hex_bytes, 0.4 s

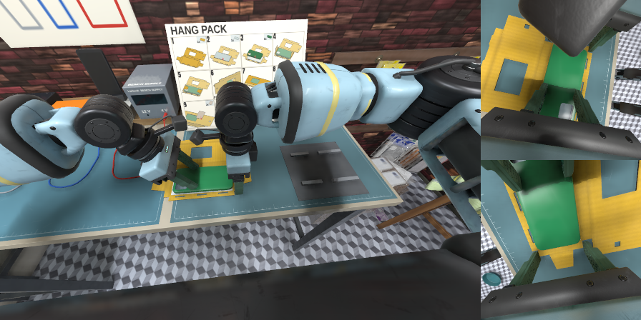R -8 371 237, 0 100 0, -10 0 100, 83. L -125 355 228, 47 88 5, 11 0 -99, 50. Base. Head -6 52. Camera 383, 0 79 62, 100 0 0

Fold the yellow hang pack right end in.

7FE8078008008008004937EF7FA7DB8008008008A7800800800800800
